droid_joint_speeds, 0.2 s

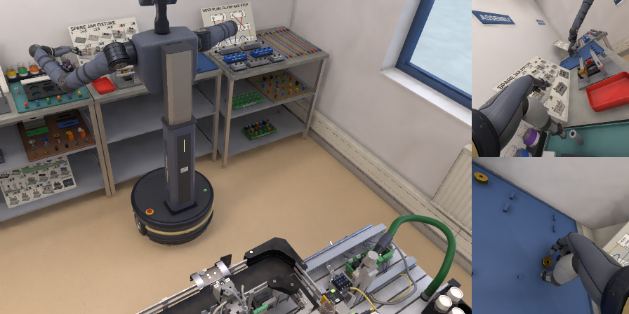R joints 77 62 -103 91 -137 47 -106, 592 -399 22, 0 1 -100, 94 -34 0, 25, tips 15 19 125, 15 74 125, 6 43 74, -10 40 66, -21 39 60. L joints 38 39 -6 63 102 -91 -76, 581 328 143, 15 -48 -86, -25 83 -50, 96, tips 15 12 123, 21 -106 124, 4 -106 125, -13 -107 122, -28 -104 102. Torso joints 732. Base. Camera -1597 701 1247, 61 -45 -65, -53 -84 8

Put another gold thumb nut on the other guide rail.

[0.00, 0.00, 0.00, 0.00, 0.00, 0.00, 0.00, 0.82, -0.001, 0.031, 0.000, -0.002, -0.025, 0.002, 0.000, 0.000, 0.000, 0.000, 0.000, 0.000, 0.000, 0.000, 0.000, 0.00, 0.00, 0.00, 0.00, 0.00, 0.00, 0.00, 0.00, 0.000, 0.000, 0.000, 0.000, 0.000, 0.000, 0.000, 0.000, 0.000, 0.000, 0.000, 0.000, 0.000, 0.000, 0.000, 0.000, 0.000, 0.000, 0.00]
